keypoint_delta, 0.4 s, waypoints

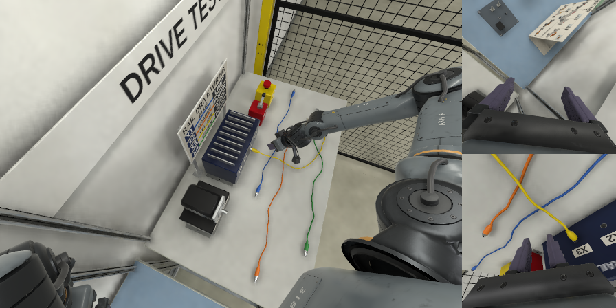R 200 784 449, -24 91 35, -83 -1 -56, 32. L -258 400 -114, -25 89 -39, -92 -34 -18, 94. Base. Head -46 63. Camera 876, 0 89 45, 100 0 0

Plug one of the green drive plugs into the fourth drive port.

R532505533556499494539500542 L500500500 B500500500 E500500
